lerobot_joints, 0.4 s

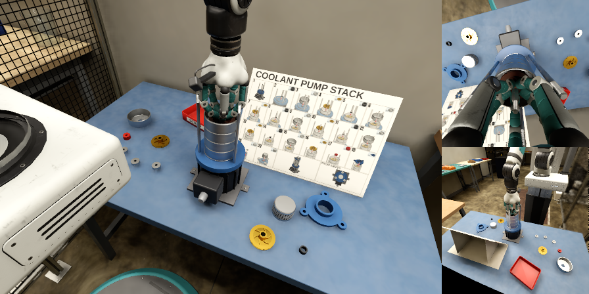R joints 13 20 127 0 32 -44, 460 -88 255, 0 0 -100, 86 51 0, 13, tips 0 -13 146, 13 -5 146, 9 12 147, -9 11 146, -13 -4 146. Torso joints 804. Base. Camera 34 -304 584, 66 33 -68, 48 -88 3
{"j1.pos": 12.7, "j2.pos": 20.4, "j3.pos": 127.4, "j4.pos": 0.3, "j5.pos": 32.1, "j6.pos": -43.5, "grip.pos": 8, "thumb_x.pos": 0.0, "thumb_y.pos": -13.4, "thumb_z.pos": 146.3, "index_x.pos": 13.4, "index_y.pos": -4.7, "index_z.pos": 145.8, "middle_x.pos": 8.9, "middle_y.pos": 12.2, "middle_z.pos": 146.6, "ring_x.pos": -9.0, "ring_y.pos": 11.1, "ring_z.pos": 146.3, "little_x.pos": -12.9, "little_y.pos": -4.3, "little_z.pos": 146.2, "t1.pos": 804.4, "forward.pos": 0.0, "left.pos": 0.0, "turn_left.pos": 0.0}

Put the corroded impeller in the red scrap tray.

{"j1.pos": 12.7, "j2.pos": 14.0, "j3.pos": 126.9, "j4.pos": 0.2, "j5.pos": 38.9, "j6.pos": -43.5, "grip.pos": 0, "thumb_x.pos": 0.0, "thumb_y.pos": 1.4, "thumb_z.pos": 137.4, "index_x.pos": -5.4, "index_y.pos": 2.3, "index_z.pos": 133.8, "middle_x.pos": -4.6, "middle_y.pos": -6.3, "middle_z.pos": 132.5, "ring_x.pos": 3.9, "ring_y.pos": -5.5, "ring_z.pos": 133.5, "little_x.pos": 6.9, "little_y.pos": 1.6, "little_z.pos": 133.1, "t1.pos": 804.5, "forward.pos": -0.1, "left.pos": -0.2, "turn_left.pos": 0.0}
